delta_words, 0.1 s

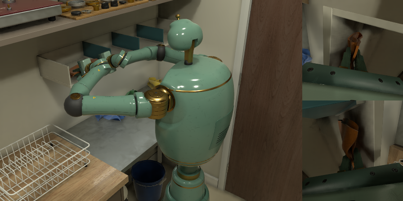R -308 610 1527, -78 36 52, 30 93 -20, 8. L -389 608 1425, -74 35 58, -28 -94 22, 11. Base. Camera 1919, 0 48 88, 100 1 0

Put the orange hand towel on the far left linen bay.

R right 1 down 1 near 1 tipleft 1 close 4 L down 2 near 1 tipaway 1 close 5 B500500500
